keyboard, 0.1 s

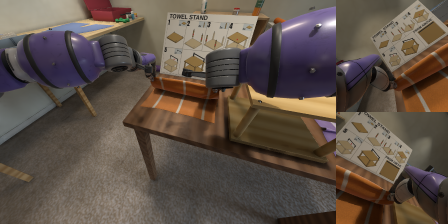R 181 259 388, 18 93 32, 46 -36 81, 0, tips 13 38 125, 17 51 126, 4 49 125, -12 47 121. L -64 260 470, 11 94 34, -29 35 -89, 0, tips 14 -37 125, 19 -51 126, 4 -50 125, -12 -47 122. Base. Head 18 45. Camera 346, 0 71 71, 100 0 0

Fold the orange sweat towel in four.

R> a2 f6 s7 i1 l1 L> a3 f6 s7 i1
